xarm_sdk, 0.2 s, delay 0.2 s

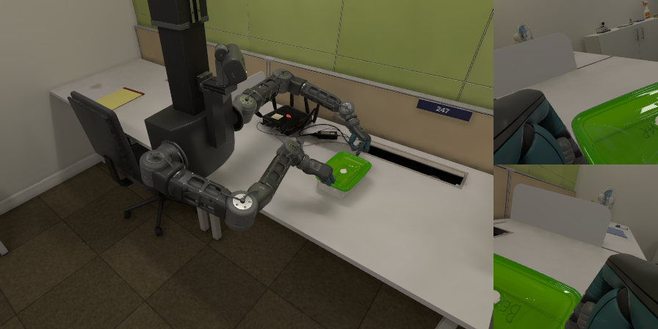R 473 241 85, 25 37 -89, 97 -3 26, 0, tips 21 44 80, 17 48 125, 6 43 74, -10 41 66. L 501 488 74, 14 -41 -90, -95 21 -24, 0, tips 21 -44 80, 17 -46 124, 6 -43 75, -10 -40 66. Base. Camera 809 -741 955, -48 63 -61, 81 59 -4
right.set_servo_cartesian([472.9, 240.6, 85.0, 163.9, -21.4, 94.4])
right.set_gripper_position(0)
right.move_thumb(20.7, 44.4, 80.1)
right.move_index(17.1, 48.3, 124.6)
right.move_middle(6.1, 43.5, 74.3)
right.move_ring(-10.0, 40.7, 65.9)
left.set_servo_cartesian([501.2, 488.4, 74.5, -165.1, -20.8, -107.9])
left.set_gripper_position(0)
left.move_thumb(21.3, -44.1, 80.2)
left.move_index(17.4, -46.3, 124.0)
left.move_middle(5.8, -43.4, 74.8)
left.move_ring(-10.0, -40.4, 66.0)
base.move(0.0, 0.0, 0.0)

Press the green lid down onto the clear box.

right.set_servo_cartesian([467.5, 215.4, 96.6, 164.8, -20.9, 94.1])
right.move_thumb(20.7, 44.5, 80.1)
right.move_index(16.1, 52.3, 125.7)
right.move_ring(-9.9, 40.7, 65.8)
left.set_servo_cartesian([502.0, 508.8, 97.6, -165.3, -21.0, -108.0])
left.move_thumb(21.3, -44.2, 80.3)
left.move_index(17.1, -47.1, 124.6)
left.move_middle(5.8, -43.4, 74.7)
left.move_ring(-9.9, -40.6, 66.0)
base.move(0.0, -0.1, 0.0)
